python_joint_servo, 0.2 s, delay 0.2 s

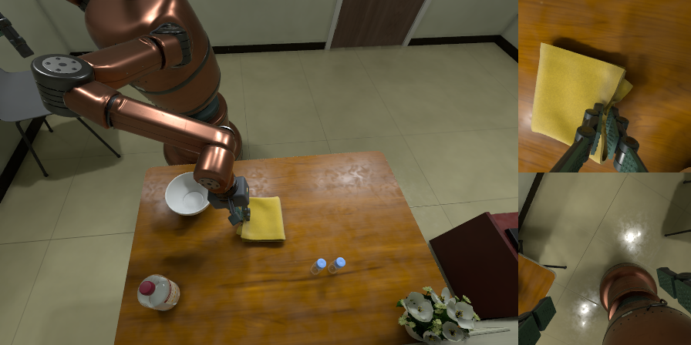R joints 153 39 -91 74 -45 100 -112, 504 81 391, 0 0 -100, 0 -100 0, 138. L joints 122 39 113 111 75 62 102, 383 726 43, -13 15 -98, 65 -74 -20, 8. Torso joints 122. Camera 586 941 739, -43 -33 -84, -63 77 1
right.servo_j([2.664, 0.683, -1.585, 1.288, -0.783, 1.747, -1.956])
right.gripper.move(0.138)
left.servo_j([2.122, 0.686, 1.970, 1.938, 1.309, 1.078, 1.776])
left.gripper.move(0.008)
torso.move(0.122)

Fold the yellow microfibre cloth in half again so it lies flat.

right.servo_j([2.666, 0.683, -1.585, 1.286, -0.783, 1.750, -1.956])
left.servo_j([2.128, 0.685, 1.985, 1.942, 1.311, 1.061, 1.779])
left.gripper.move(0.000)
torso.move(0.121)
